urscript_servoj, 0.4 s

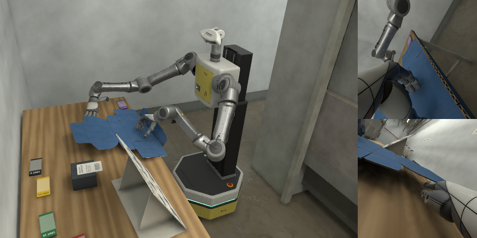R joints 53 26 -11 50 87 -71 -66, 810 -185 -21, 15 39 -91, 34 84 42, 38, tips 30 105 101, 29 152 109, 5 165 110, -19 156 105. L joints 30 44 -40 133 41 -65 -21, 563 95 34, 52 -2 -85, -10 99 -8, 60, tips 12 -13 134, 25 -89 136, 7 -89 135, -11 -90 132. Torso joints 604. Base. Camera 1030 1543 1009, -38 -78 -50, -91 41 5
servoj([0.9291, 0.4515, -0.1964, 0.8655, 1.5269, -1.2364, -1.1606]) # right
rq_move(162) # right
set_thumb([0.030, 0.105, 0.101]) # right
set_index([0.029, 0.152, 0.109]) # right
set_middle([0.005, 0.165, 0.110]) # right
set_ring([-0.019, 0.156, 0.105]) # right
servoj([0.5266, 0.7610, -0.7065, 2.3238, 0.7225, -1.1278, -0.3625]) # left
rq_move(108) # left
set_thumb([0.012, -0.013, 0.134]) # left
set_index([0.025, -0.089, 0.136]) # left
set_middle([0.007, -0.089, 0.135]) # left
set_ring([-0.011, -0.090, 0.132]) # left
set_torso([0.604])
set_base([0.000, 0.000, 0.0000])

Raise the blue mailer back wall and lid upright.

servoj([0.9292, 0.4513, -0.1963, 0.8648, 1.5271, -1.2360, -1.1617]) # right
rq_move(161) # right
set_thumb([0.030, 0.104, 0.101]) # right
set_index([0.029, 0.155, 0.105]) # right
set_middle([0.005, 0.166, 0.110]) # right
servoj([0.4481, 0.7507, -0.7248, 2.3300, 0.5810, -1.0274, -0.4438]) # left
rq_move(107) # left
set_middle([0.006, -0.089, 0.136]) # left
set_ring([-0.011, -0.089, 0.132]) # left
set_base([0.000, 0.000, -0.0002])
